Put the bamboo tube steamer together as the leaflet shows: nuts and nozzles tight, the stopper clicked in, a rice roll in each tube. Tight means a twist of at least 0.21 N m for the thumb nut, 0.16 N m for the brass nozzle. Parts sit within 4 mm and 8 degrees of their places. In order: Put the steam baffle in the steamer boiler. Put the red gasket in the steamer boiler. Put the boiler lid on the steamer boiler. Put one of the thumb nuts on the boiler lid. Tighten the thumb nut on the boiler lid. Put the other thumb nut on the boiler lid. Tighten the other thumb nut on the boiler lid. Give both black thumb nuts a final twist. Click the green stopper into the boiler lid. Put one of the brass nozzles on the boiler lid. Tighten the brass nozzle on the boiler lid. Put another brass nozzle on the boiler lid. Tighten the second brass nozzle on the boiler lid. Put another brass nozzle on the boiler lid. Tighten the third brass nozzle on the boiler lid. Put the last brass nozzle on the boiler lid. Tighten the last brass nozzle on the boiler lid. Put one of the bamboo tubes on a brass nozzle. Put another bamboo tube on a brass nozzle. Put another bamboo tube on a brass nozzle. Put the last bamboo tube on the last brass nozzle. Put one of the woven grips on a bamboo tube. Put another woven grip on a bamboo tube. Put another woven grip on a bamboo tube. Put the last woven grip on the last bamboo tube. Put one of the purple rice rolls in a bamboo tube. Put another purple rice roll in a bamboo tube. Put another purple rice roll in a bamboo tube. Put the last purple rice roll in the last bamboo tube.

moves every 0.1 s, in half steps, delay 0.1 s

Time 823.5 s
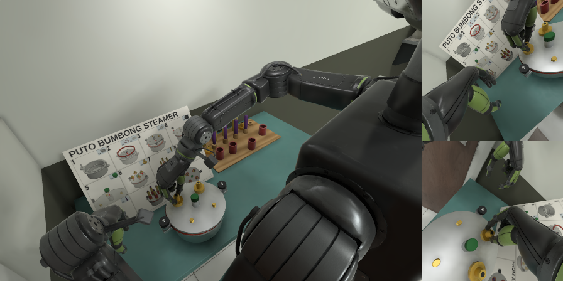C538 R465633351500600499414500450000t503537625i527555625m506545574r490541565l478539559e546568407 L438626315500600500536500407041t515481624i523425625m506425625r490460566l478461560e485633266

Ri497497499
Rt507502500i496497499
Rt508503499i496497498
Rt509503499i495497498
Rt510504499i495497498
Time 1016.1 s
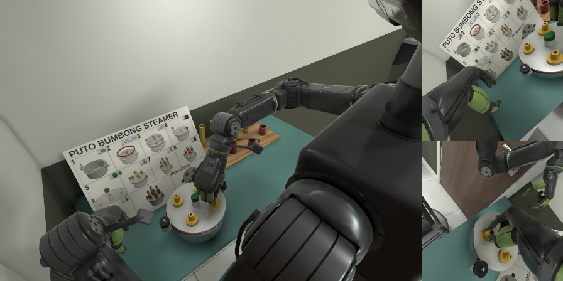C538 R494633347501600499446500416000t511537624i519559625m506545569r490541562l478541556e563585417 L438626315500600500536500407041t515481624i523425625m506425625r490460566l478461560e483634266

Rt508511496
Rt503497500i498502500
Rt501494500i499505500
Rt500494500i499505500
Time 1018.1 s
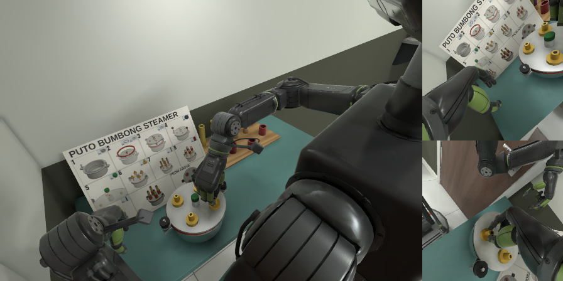C538 R494633347501600499446500416000t512537624i519559626m506545569r490541562l478541556e563585417 L438626315500600500536500407041t515481624i523425625m506425625r490460566l478461560e483634266

Rt504498500i497501500
Rt502495500i498504500
Rt502493500i499505500
Rt499495500i501504500
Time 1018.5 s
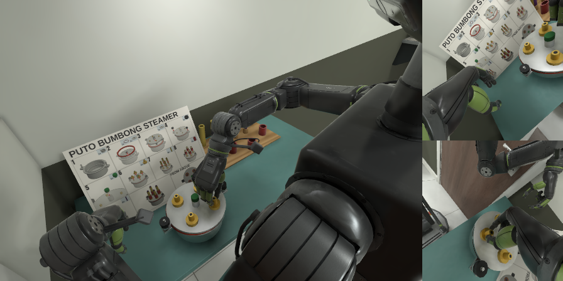C538 R494633347501600499446500416006t516533624i515563626m506545569r490541562l478541556e563585417 L438625315500600500536500407041t515481624i523425625m506425625r490460566l478461560e483634266

Rt494498500i506502500
Rt488503500i510498500
Rt487506500i512494500
Rt492507500i508493500
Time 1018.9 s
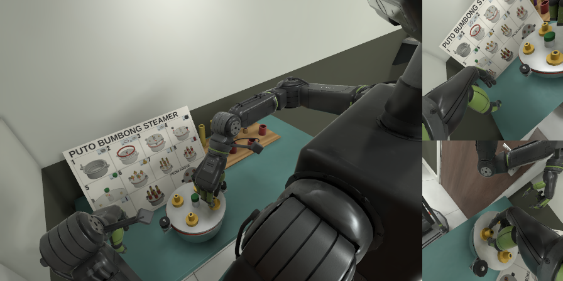C538 R494633348501600499446500416009t508531625i523564626m506545569r490541562l478541556e563585417 L438625315500600500536500407041t515481624i523425625m506425625r490460566l478461560e483634266

Rt500509500i501491499
R504500500t507511499i495489497
Rt510512498i494488496
Rt510506499i496492497
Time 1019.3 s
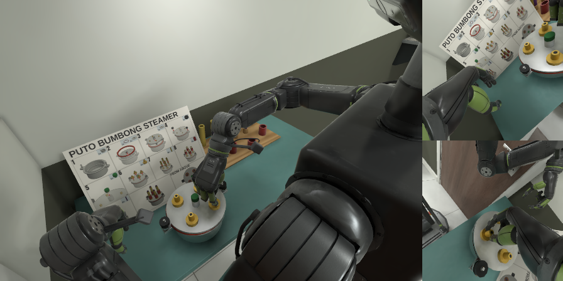C538 R494633347501600499446500416000t505541624i526556625m506545569r490541562l478541556e563585417 L438626315500600500536500407041t515481624i523425625m506425625r490460566l478461560e483634266

R502498500i496493497
Rt510505499
Rt510506498i495493497
Rt510507497i495492496
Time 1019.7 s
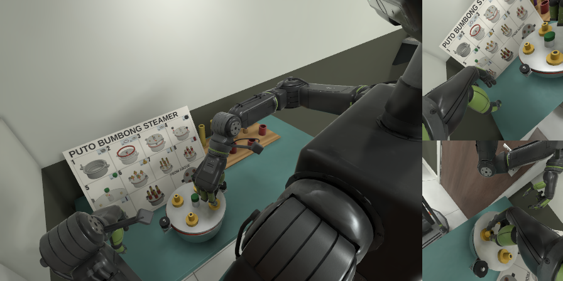C538 R494633347501600499446500416000t507540624i524557625m506545569r490541562l478541556e563585417 L438626315500600500536500407041t515481624i523425625m506425625r490460566l478461560e483634266

Rt511508497i495491496
Ri496490496
Rt509510496
Rt508511496
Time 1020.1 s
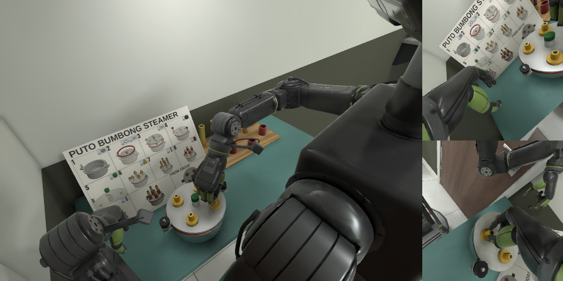C538 R494633347501600499446500416001t513537625i517560625m506545569r490541562l478541556e563585417 L438626315500600500536500407041t515481624i523425625m506425625r490460566l478461560e483634266

Rt503497500i498502500
Rt502493500i498505500
Rt501493500i499505500
Rt496496500i504503500
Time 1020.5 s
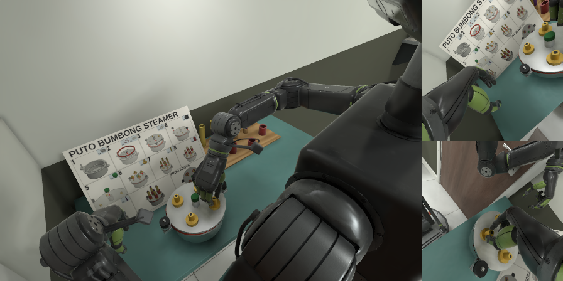C538 R494633347501600499446500416007t516532624i515563625m506545569r490541562l478541556e563585417 L438625315500600500536500407041t515481624i523425625m506425625r490460566l478461560e483634266

Rt490500500i509500500
Rt486505500i512496500
Rt488507500i510494500
Rt497508500i504493499
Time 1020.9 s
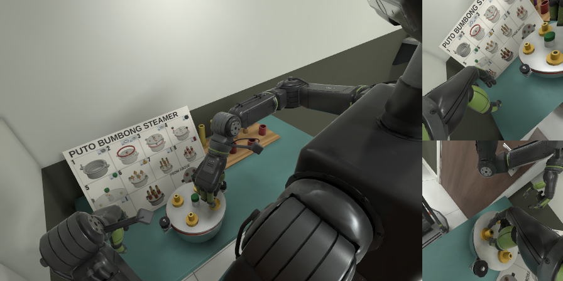C538 R494633347501600499446500416007t505532625i526563626m506545569r490541562l478541556e563585417 L438625315500600500536500407041t515481624i523425625m506425625r490460566l478461560e483634266

Rt505511499i497490498
Rt511512498i494487496
Rt511507499i495491498
Ri496493498
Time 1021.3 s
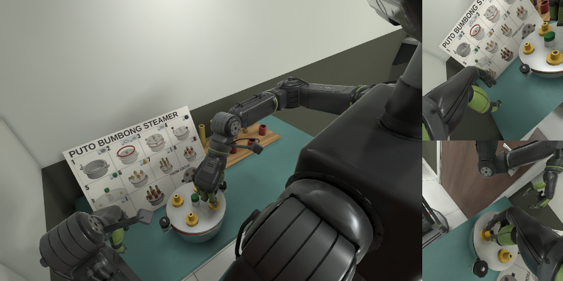C538 R494633347501600499446500416000t506541624i526555625m506545569r490541562l478541556e563585417 L438626315500600500536500407041t515481624i523425625m506425625r490460566l478461560e483634266

Ri496493497
Rt510506498i496493496
Ri495492496
Rt510508497
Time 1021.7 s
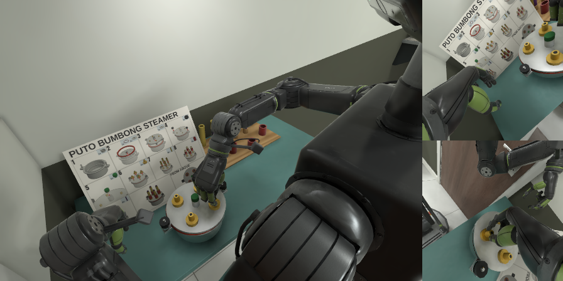C538 R494633347501600499446500416000t508539624i523557625m506545569r490541562l478541556e563585417 L438626315500600500536500407041t515481624i523425625m506425625r490460566l478461560e483634266

Rt511509497i496491497
Rt510510496i497490496
hold
Rt504497500i497502500
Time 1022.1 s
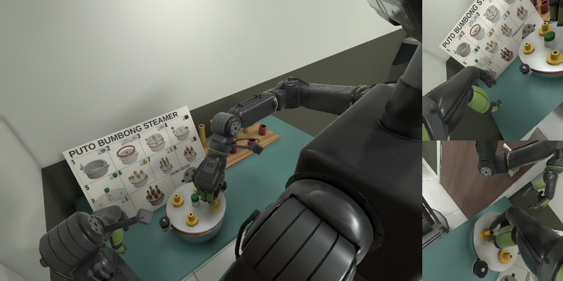C538 R494633347501600499446500416001t513536624i517560625m506545569r490541562l478541556e563585417 L438626315500600500536500407041t515481624i523425625m506425625r490460566l478461560e483634266

Rt502495500i498504500
Rt502493500i499505500
Rt498495500i502504500
Rt492498500i507501500
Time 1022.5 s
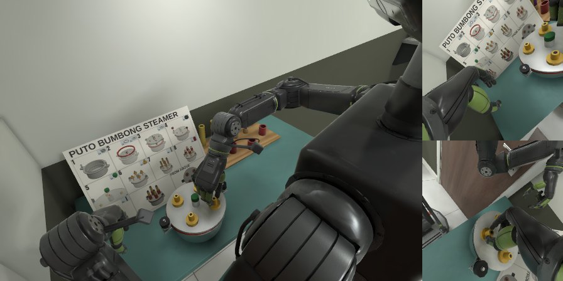C538 R494633347501600499446500416009t516531624i515564625m506545569r490541562l478541556e563585417 L438625315500600500536500407041t515481624i523425625m506425625r490460566l478461560e483634266

Rt487503500i511497500
Rt487507500i511494500
Rt493508500i506493500
Rt502510500i500491499
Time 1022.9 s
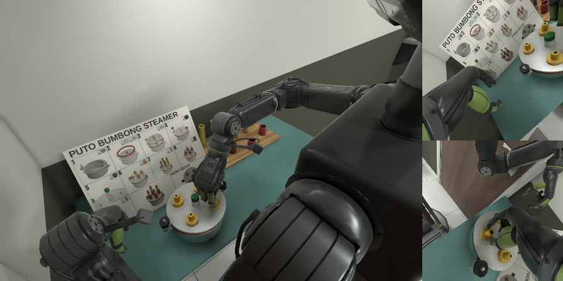C538 R494633347501600499446500416005t502533625i528561626m506545569r490541562l478541556e563585417 L438626315500600500536500407041t515481624i523425625m506425625r490460566l478461560e483634266

Rt509512499i495488497
Rt510512498i494488496
Rt510505499i496493497
Ri496493497
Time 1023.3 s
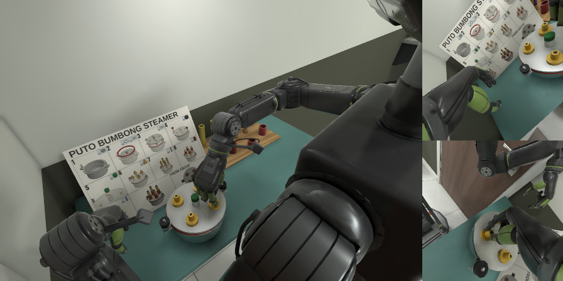C538 R494633347501600499446500416000t505541624i525555625m506545569r490541562l478541556e563585417 L438626315500600500536500407041t515481624i523425625m506425625r490460566l478461560e483634266

Rt511505499i496493497
Rt510506498i495492497
Rt511507497
Ri496491496
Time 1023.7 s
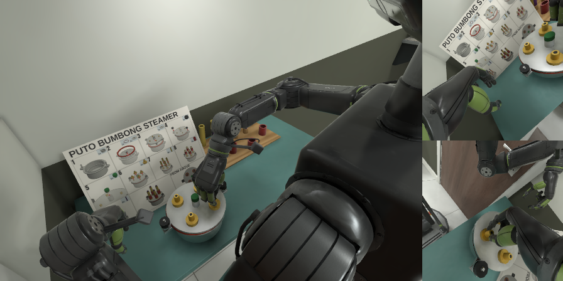C538 R494633347501600499446500416000t508538624i522558626m506545569r490541562l478541556e563585417 L438626315500600500536500407041t515481624i523425625m506425625r490460566l478461560e483634266

Rt510509496i496490496
Rt509510496
Rt508511496
Rt503496500i499503500
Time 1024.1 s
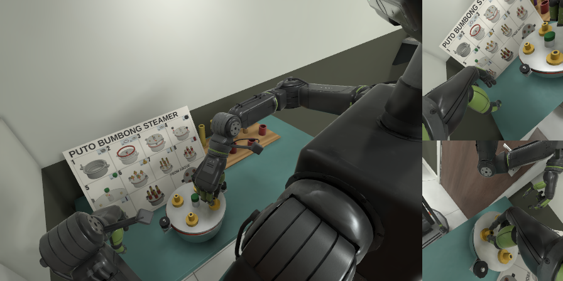C538 R494633347501600499446500416001t514536624i516560626m506545569r490541562l478541556e563585417 L438626315500600500536500407041t515481624i523425625m506425625r490460566l478461560e483634266

Rt502493500i499506500
Rt500493501
Rt495496501i505503500
Rt489501500i510499500
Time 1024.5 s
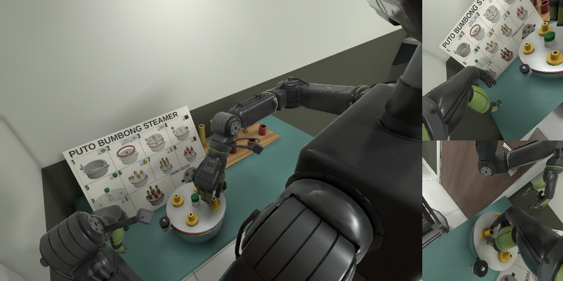C538 R494633347501600499446500416010t516530625i515565626m506545569r490541562l478541556e563585417 L438625315500600500536500407041t515481624i523425625m506425625r490460566l478461560e483634266

Rt487506500i512495500
Rt490508500i508493500
Rt498509500i502492499
Rt506511499i496489498
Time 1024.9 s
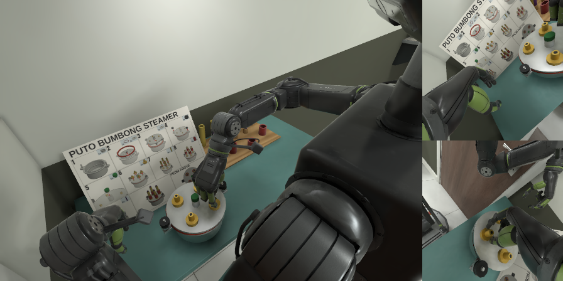C538 R494633347501600499446500416003t502535625i528560626m506545569r490541562l478541556e563585417 L438626315500600500536500407041t515481624i523425625m506425625r490460566l478461560e483634266

Rt510512498i494488496
Rt511507499i495492498
Rt510505499
Rt510505498i497493497
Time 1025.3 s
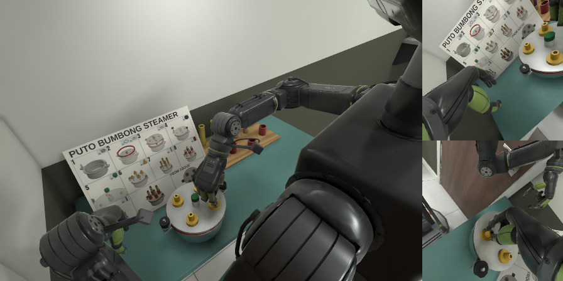C538 R494633347501600499446500416000t506540625i524556626m506545569r490541562l478541556e563585417 L438625315500600500536500407041t515481624i523425625m506425625r490460566l478461560e483634266

R502500502t510507498i496492496
Rt510508497i496492496
Rt510508497i495491496
Rt510509496i496490496
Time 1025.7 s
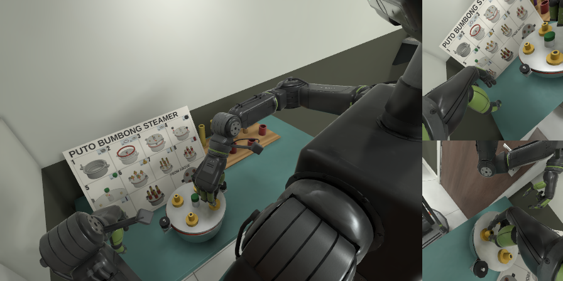C538 R494633347501600499446500416000t509538624i521559626m506545569r490541562l478541556e563585417 L438626315500600500536500407041t515481624i523425625m506425625r490460566l478461560e483634266

Ri497489496
Rt508511496
Rt503497500i498502500
Rt502494500i499505500
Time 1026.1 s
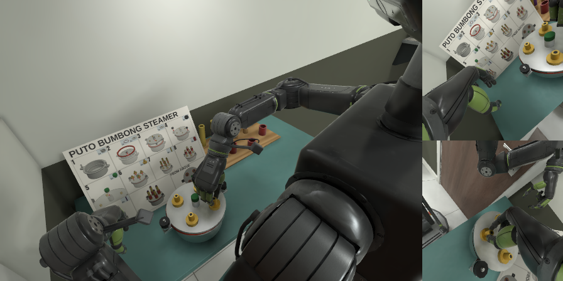C538 R494633347501600499446500416002t515536624i516560626m506545569r490541562l478541556e563585417 L438626315500600500536500407041t515481624i523425625m506425625r490460566l478461560e483634266

Rt501494500i499505500
Rt497495500i503503500
Rt491499500i508500500
Rt487504500i511496500
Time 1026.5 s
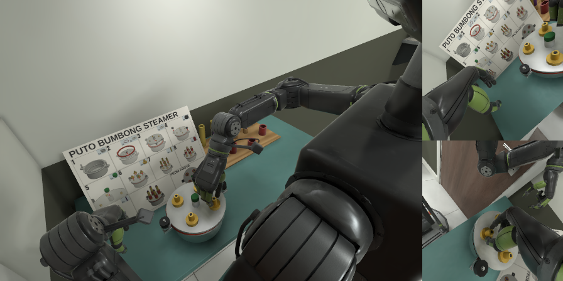C538 R494633348501600499446500416010t514530624i517565626m506545569r490541562l478541556e563585417 L438625315500600500536500407041t515481624i523425625m506425625r490460566l478461560e483634266

Rt488507500i511494500
Rt495508500i505493499
Rt504510499i499491498
Rt509512499i494488497
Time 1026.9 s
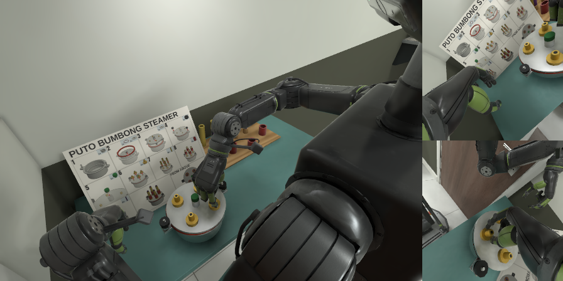C538 R494633347501600499446500416000t502536624i528558625m506545569r490541562l478541556e563585417 L438626315500600500536500407041t515481624i523425625m506425625r490460566l478461560e483634266

Rt511508500
Rt509505500i495493498
Rt509505499i496493497
Rt510506498i496493497
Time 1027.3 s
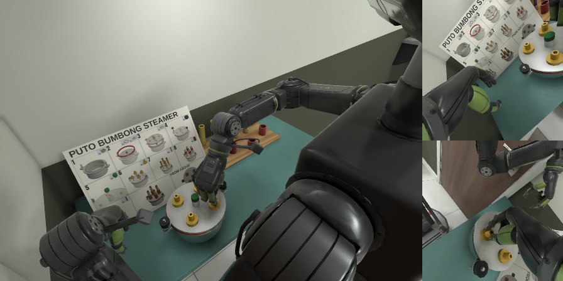C538 R494633347501600499446500416000t506540625i525556626m506545569r490541562l478541556e563585417 L438625315500600500536500407041t515481624i523425625m506425625r490460566l478461560e483634266

Rt510507497i496492496
Rt510508497i495491496
Rt510509497
Rt510510496i497489496
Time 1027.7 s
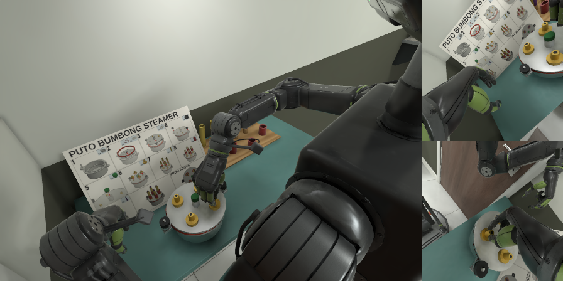C538 R494633347501600499446500416000t510537624i520559626m506545569r490541562l478541556e563585417 L438626315500600500536500407041t515481624i523425625m506425625r490460566l478461560e483634266

Ri498489496
Rt504497500i497501500
Rt502495500i498503500
Rt501493500i499505500
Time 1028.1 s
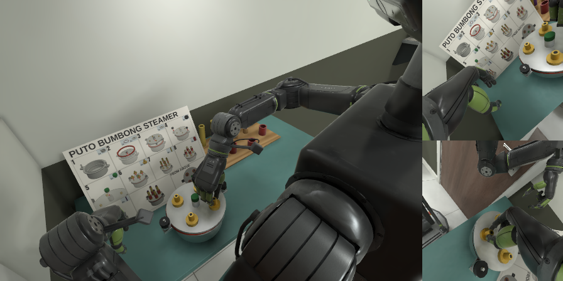C538 R494633347501600499446500416003t515535624i515561626m506545569r490541562l478541556e563585417 L438626315500600500536500407041t515481624i523425625m506425625r490460566l478461560e483634266

R504498500t499495500i501504500
Rt494498500i506502500
Rt489502500i511498500
Rt487506500i512494500
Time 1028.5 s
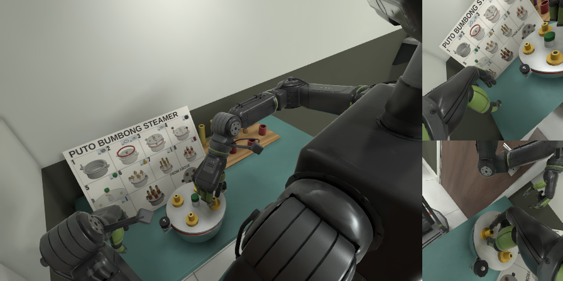C538 R494633348501600499446500416011t512530624i519565626m506545569r490541562l478541556e563585417 L438625315500600500536500407041t515481624i523425625m506425625r490460566l478461560e483634266

Rt492507500i508493499
Rt500509500i501492499
Rt507512499i495489497
Rt510512498i494488496
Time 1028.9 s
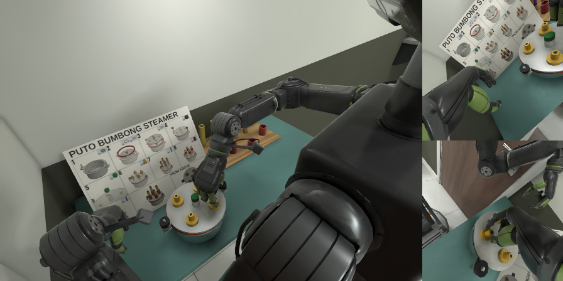C538 R494633347501600499446500416000t504538625i528557625m506545569r490541562l478541556e563585417 L438626315500600500536500407041t515481624i523425625m506425625r490460566l478461560e483634266

Rt510506499i496492498
Ri496493498
Rt510505499
Rt510506498i495492496
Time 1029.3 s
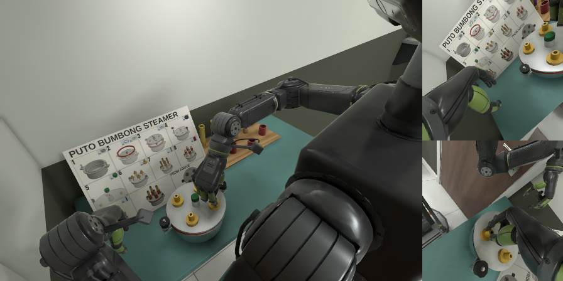C538 R494633347501600499446500416000t507540624i525556626m506545569r490541562l478541556e563585417 L438626315500600500536500407041t515481624i523425625m506425625r490460566l478461560e483634266

Rt510507497i495492496
Rt511508497i495491496
Ri496490496
Rt509510496
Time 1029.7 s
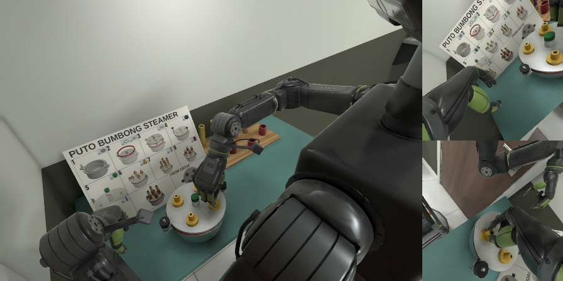C538 R494633347501600499446500416000t511537624i519559626m506545569r490541562l478541556e563585417 L438626315500600500536500407041t515481624i523425625m506425625r490460566l478461560e483634266

Rt508511496i499489496
Rt503496500i498503500
Rt502493500i498505500
Ri499505500
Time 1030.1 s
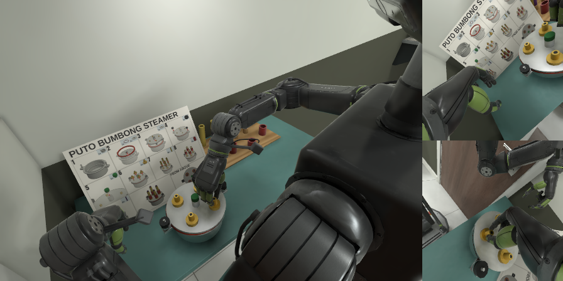C538 R494633347501600499446500416004t515535624i516562626m506545569r490541562l478541556e563585417 L438626315500600500536500407041t515481624i523425625m506425625r490460566l478461560e483634266

Rt496496500i503503500
Rt490500500i509500500
Rt487505500i512496500
Rt489507500i511494500
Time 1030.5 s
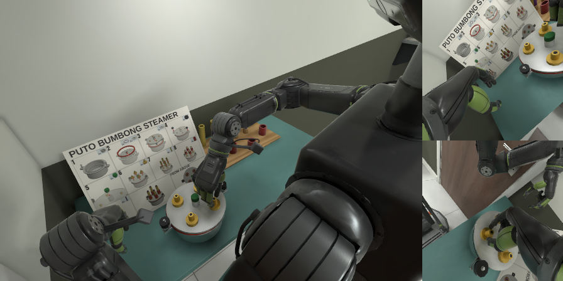C538 R494633348501600499446500416010t509530624i521565626m506545569r490541562l478541556e563585417 L438625315500600500536500407041t515481624i523425625m506425625r490460566l478461560e483634266

Rt497508500i504492499
Rt505510499i497490498
Rt510512498i493487496
Rt511507499i495492497
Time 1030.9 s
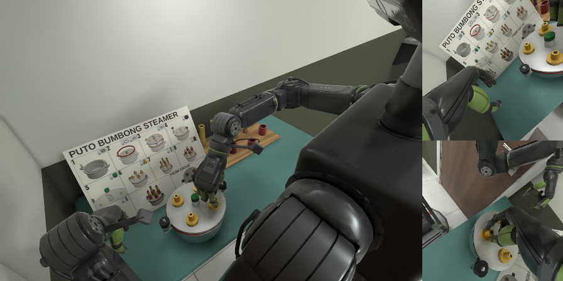C538 R494633347501600499446500416000t505540624i527556625m506545569r490541562l478541556e563585417 L438626315500600500536500407041t515481624i523425625m506425625r490460566l478461560e483634266

Ri496493498
Rt510505499
Ri496493497
Rt510507498i495492496
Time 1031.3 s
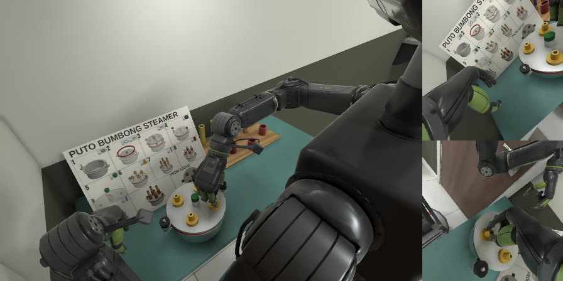C538 R494633347501600499446500416000t507540624i524557626m506545569r490541562l478541556e563585417 L438626315500600500536500407041t515481624i523425625m506425625r490460566l478461560e483634266

Rt510507497
Rt511508497i496490496
Rt510510496i497489496
hold
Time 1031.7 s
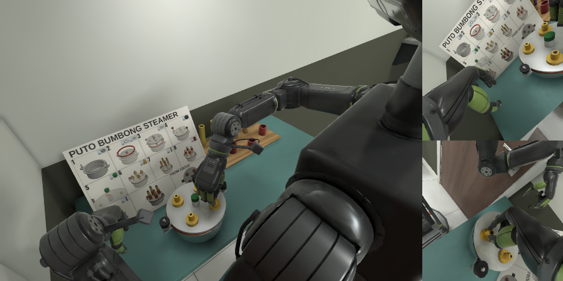C538 R494633347501600499446500416000t512537624i519560626m506545569r490541562l478541556e563585417 L438626315500600500536500407041t515481624i523425625m506425625r490460566l478461560e483634266

Rt504497500i498502500
Rt502494500i498504500
Rt502493500i499505500
Rt498495500i501504500
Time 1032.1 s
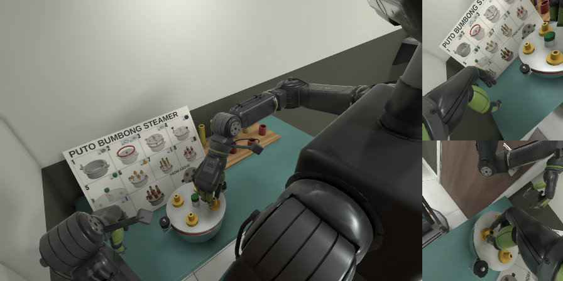C538 R494633347501600499446500416006t516533624i515563626m506545569r490541562l478541556e563585417 L438625315500600500536500407041t515481624i523425625m506425625r490460566l478461560e483634266

Rt492499500i507501500
Rt487503500i511497500
Rt487506500i511494500
Rt493508500i506493499
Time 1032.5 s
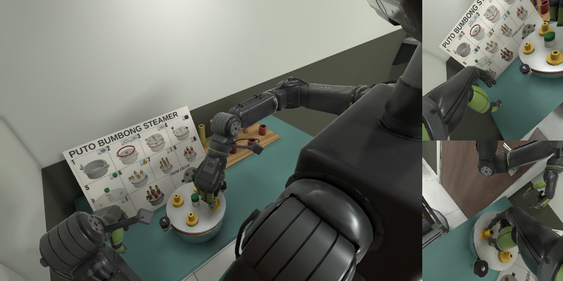C538 R494633347501600499446500416008t506531624i524564626m506545569r490541562l478541556e563585417 L438625315500600500536500407041t515481624i523425625m506425625r490460566l478461560e483634266

Rt502510500i500491499
Rt509512499i495488497
Rt510512498i494488496
Rt510505499i496493497
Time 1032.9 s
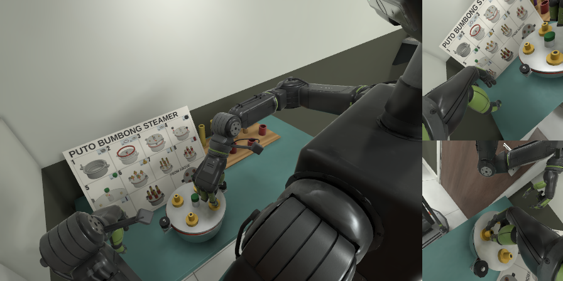C538 R494633347501600499446500416000t505541624i526555625m506545569r490541562l478541556e563585417 L438626315500600500536500407041t515481624i523425625m506425625r490460566l478461560e483634266

Ri496493497
Rt510505499i496493497
Rt511506498i496492497
Rt511507497i496492496
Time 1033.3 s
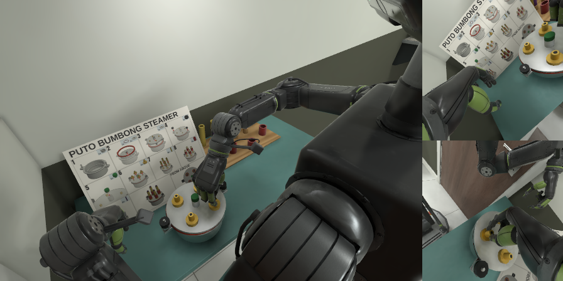C538 R494633347501600499446500416000t507539624i523557625m506545569r490541562l478541556e563585417 L438626315500600500536500407041t515481624i523425625m506425625r490460566l478461560e483634266

Ri496491496
Rt510509497i496490496
Rt509510496i497489496
hold
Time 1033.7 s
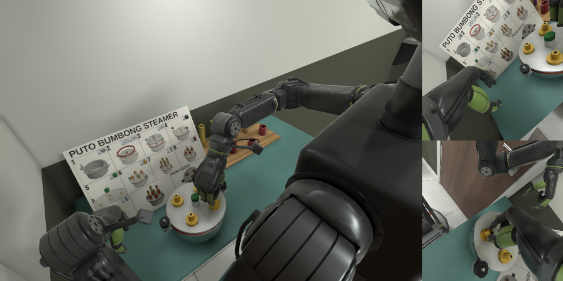C538 R494633347501600499446500416001t512537624i518560626m506545569r490541562l478541556e563585417 L438626315500600500536500407041t515481624i523425625m506425625r490460566l478461560e483634266

Rt503496500i498503500
Rt502493500i498506500
Rt501493500i500505500
Rt495496500i505503500
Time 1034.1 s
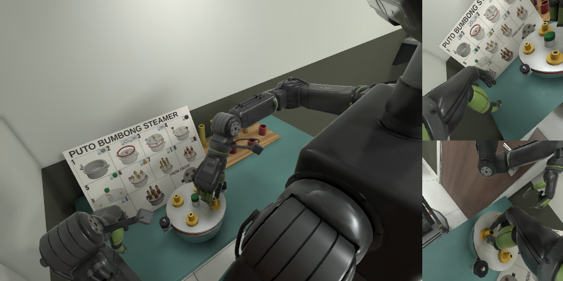C538 R494633347501600499446500416007t516532624i515564625m506545569r490541562l478541556e563585417 L438625315500600500536500407041t515481624i523425625m506425625r490460566l478461560e483634266

Rt489501500i510498500
Rt486505500i512495500
Rt490507500i508493500
Rt498509500i502492499
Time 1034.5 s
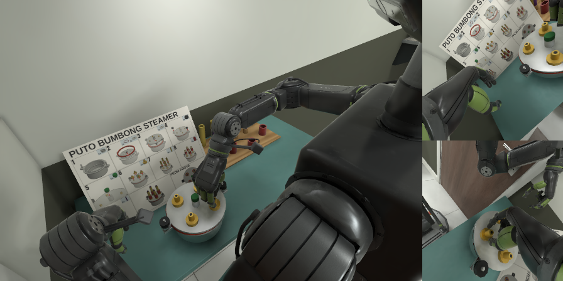C538 R494633347501600499446500416006t504532624i527562626m506545569r490541562l478541556e563585417 L438626315500600500536500407041t515481624i523425625m506425625r490460566l478461560e483634266

Rt506511499i496489497
Rt510512498i494488496
R502500500t511506500i496492498
Rt509505500i496493498
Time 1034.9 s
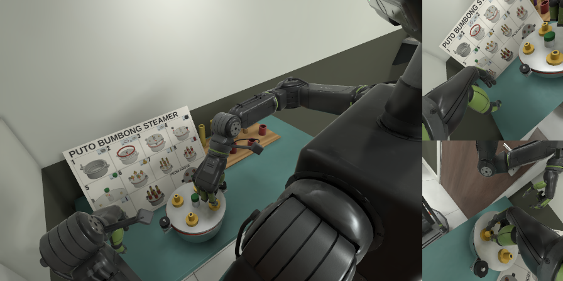C538 R494633347501600499446500416000t505541624i525556625m506545569r490541562l478541556e563585417 L438626315500600500536500407041t515481624i523425625m506425625r490460566l478461560e483634266

Rt510505499
Rt510506498i496493497
Rt511507497i496492496
Ri495492496
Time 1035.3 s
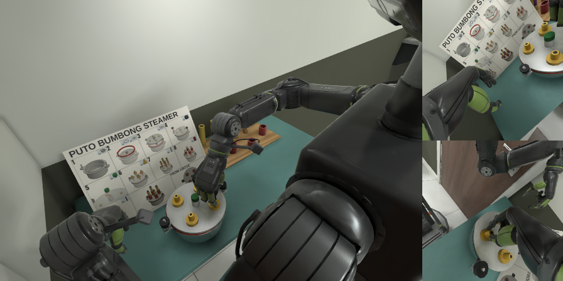C538 R494633347501600499446500416000t508539624i523557626m506545569r490541562l478541556e563585417 L438626315500600500536500407041t515481624i523425625m506425625r490460566l478461560e483634266

Rt510509496
Rt509510496i496490496
Rt508511496
Rt504497500i498502500
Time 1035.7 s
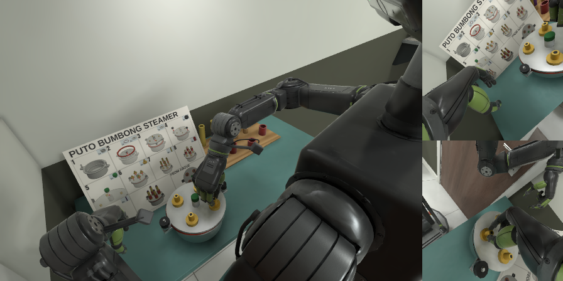C538 R494633347501600499446500416001t513536624i517560625m506545569r490541562l478541556e563586417 L438626315500600500536500407041t515481624i523425625m506425625r490460566l478461560e483634266

Rt503494500i499505500
Rt502493500i499506500
Rt497496500i502503500
Rt492499500i508500500
